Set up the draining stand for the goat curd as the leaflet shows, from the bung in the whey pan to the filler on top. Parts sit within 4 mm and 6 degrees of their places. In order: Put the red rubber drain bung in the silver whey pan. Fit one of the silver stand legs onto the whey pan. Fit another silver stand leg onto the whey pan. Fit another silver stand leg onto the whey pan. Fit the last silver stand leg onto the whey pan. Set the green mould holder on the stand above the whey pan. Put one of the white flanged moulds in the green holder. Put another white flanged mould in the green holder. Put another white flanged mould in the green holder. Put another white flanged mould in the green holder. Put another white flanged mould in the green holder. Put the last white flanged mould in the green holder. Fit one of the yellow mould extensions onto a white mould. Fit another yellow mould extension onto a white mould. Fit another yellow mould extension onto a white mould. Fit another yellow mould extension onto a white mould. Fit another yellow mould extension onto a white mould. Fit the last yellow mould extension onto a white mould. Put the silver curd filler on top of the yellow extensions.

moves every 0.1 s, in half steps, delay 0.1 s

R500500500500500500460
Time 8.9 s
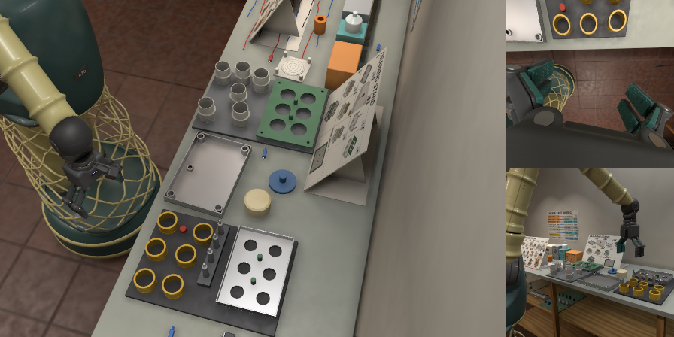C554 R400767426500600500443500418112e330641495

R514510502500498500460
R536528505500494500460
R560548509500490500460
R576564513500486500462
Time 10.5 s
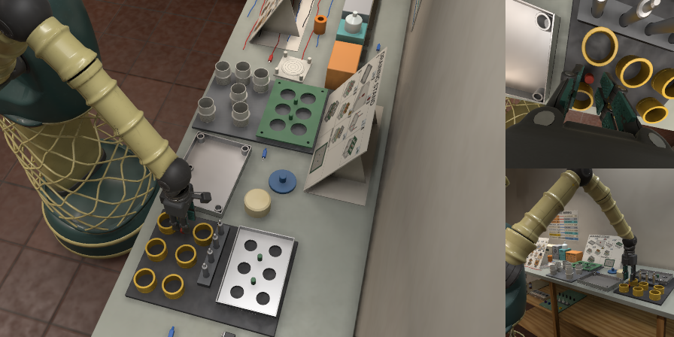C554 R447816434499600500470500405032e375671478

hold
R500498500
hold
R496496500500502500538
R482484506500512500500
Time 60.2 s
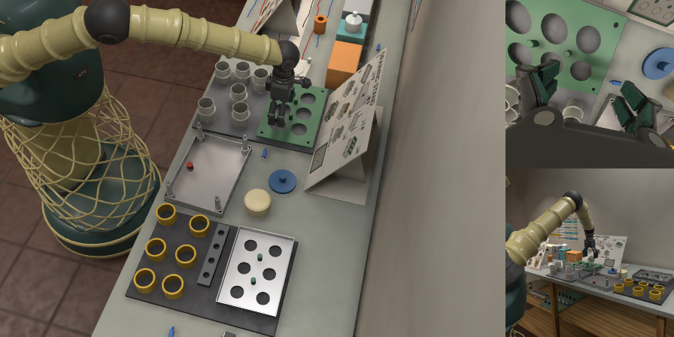C554 R519806530499600499471499404099e410698506

R547540581e544588511
R541542565e536582513
R527540542e526564508
R512540520e514538506
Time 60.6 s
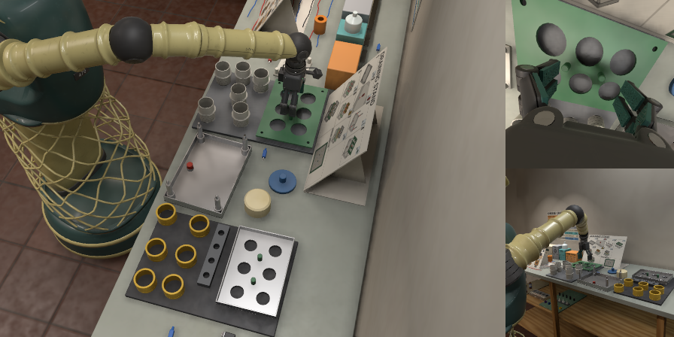C554 R529814546499600499471499404099e420717510

R504524504
hold
hold
hold
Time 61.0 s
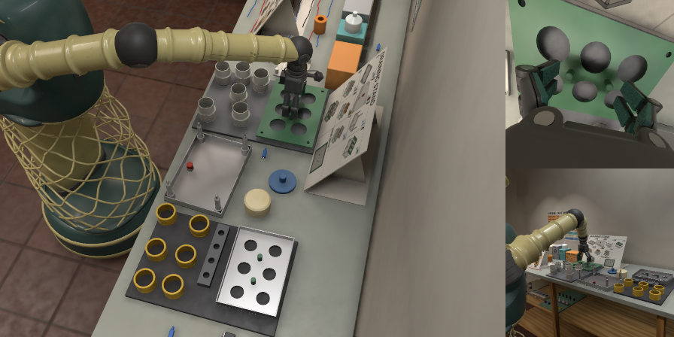C554 R530819547500600500472499404099e422722511

hold
R500510500500498500500
R500518502e504518492
R500524502e506528484
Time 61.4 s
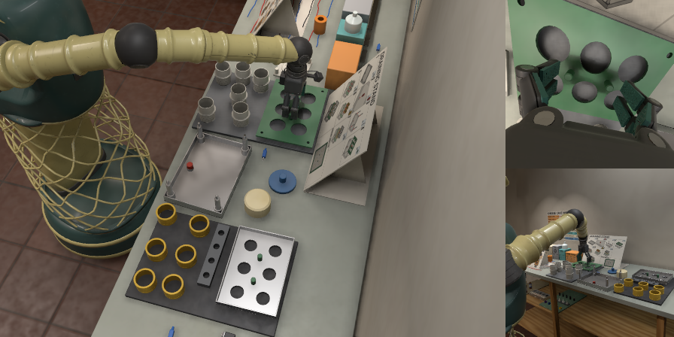C554 R530820547500600500472500404099e422723511

R500524500e504524486
R500516500
R500508500
hold
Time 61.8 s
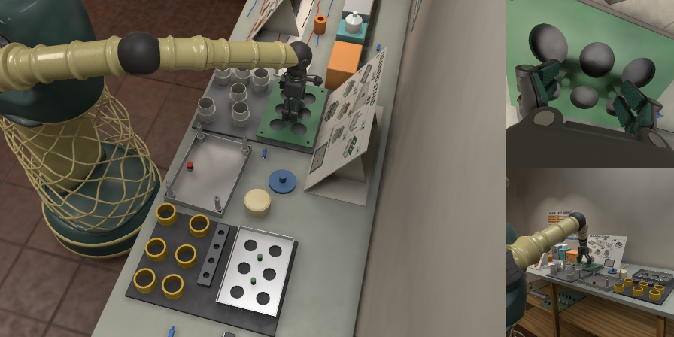C554 R530824547500600500472500404099e423727508

hold
R500500500500500500460
R500500500500500500460
R500500500500500500460
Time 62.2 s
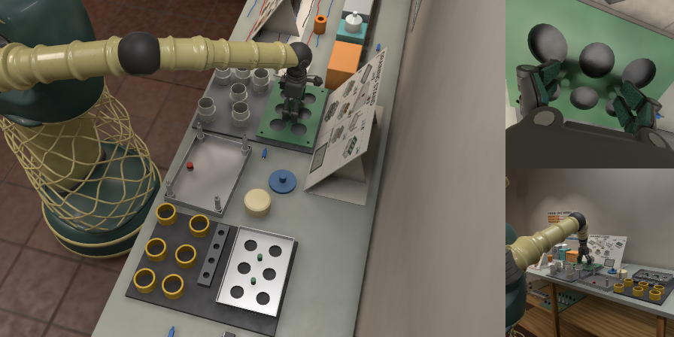C554 R530824547500600500472500404092e423728508

R500500500500500500460
R500500500500500500490
R500500500500500500490
R500500500500500500490
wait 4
R498472498
R494440496
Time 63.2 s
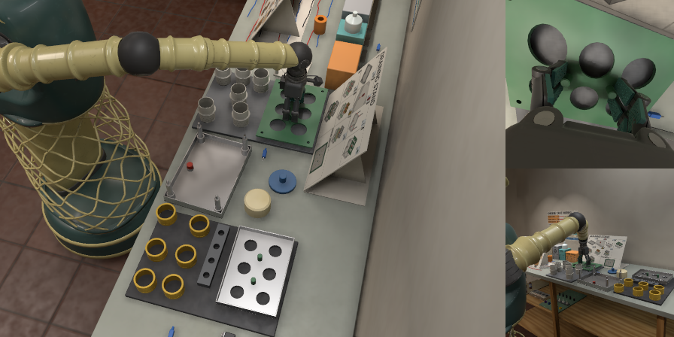C554 R530824547500600500472500404081e423726508

R484412486e478444480
R472402478e469434466
R459406463
R445416453
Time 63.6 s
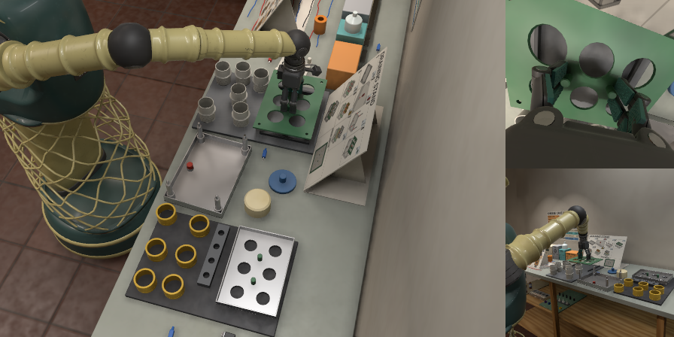C554 R527808545500600499472499404081e419716504

R433430445502502502500
R427444437e437430431
R423462431500502502500e435440427
R419476427500504502500e433448427
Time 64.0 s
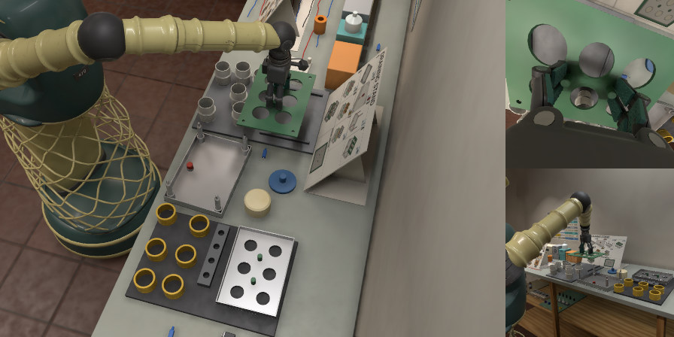C554 R514794533501600500471500404081e407699491

R415488429e431452429
R413494431e431458433
R415498429500502502500e431464435
R417504427e431472437
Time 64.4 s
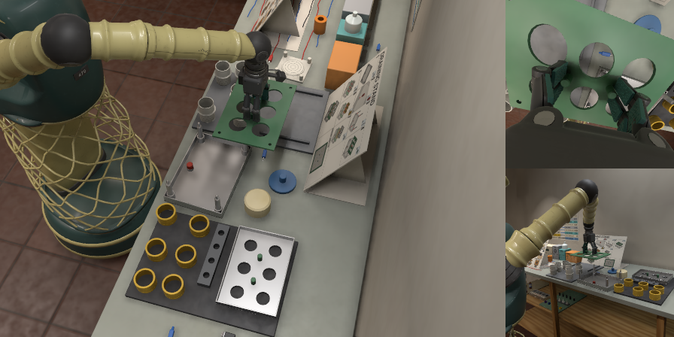C554 R496791518501600500470500405081e392688476

R417510425500502502500e431476439
R415516427500504500500e431480441
R417522429e433486443
R423526433500502502500e441492449
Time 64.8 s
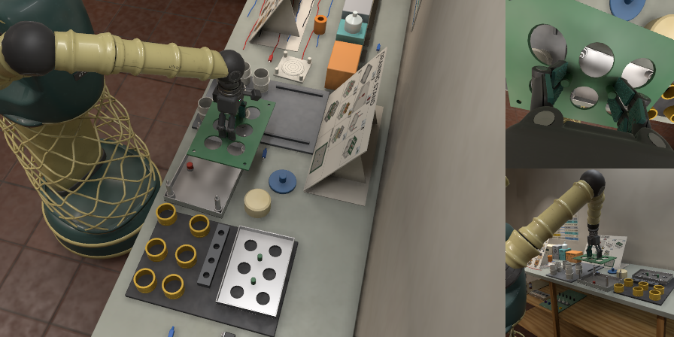C554 R478793502501600500468500405081e377683462

R431532441e451498457
R441536453e461502465
R464538473e482508478
R484536488e502510490
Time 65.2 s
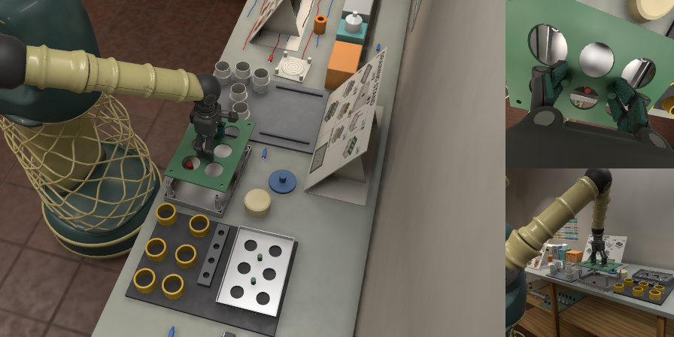C554 R462801488500600500467500406081e365683451

R496524498e508508498
hold
hold
hold
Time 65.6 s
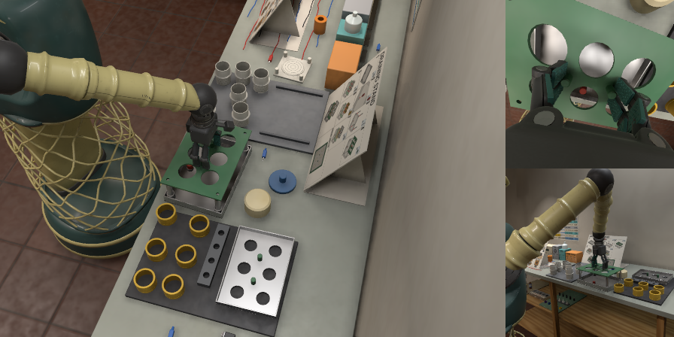C554 R461806487500600500467500406081e366684451

R500498500500502500500
R500500500
R498506500
R498512500
